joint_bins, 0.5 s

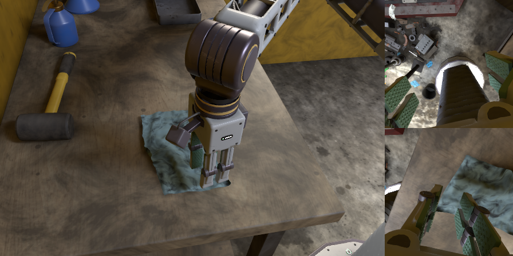R joints 67 127 -64 129 105 -87 38, 277 -555 959, 0 1 -100, -54 -84 0, 33. L joints 107 21 -87 93 107 -98 74, 508 -19 1051, 0 0 -100, 0 -100 0, 112. Torso joints 243. Camera 596 -398 1415, -60 -37 -72, -56 83 4

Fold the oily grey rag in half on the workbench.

117 118 121 122 119 142 167 76 128 128 128 128 128 128 128 255 128
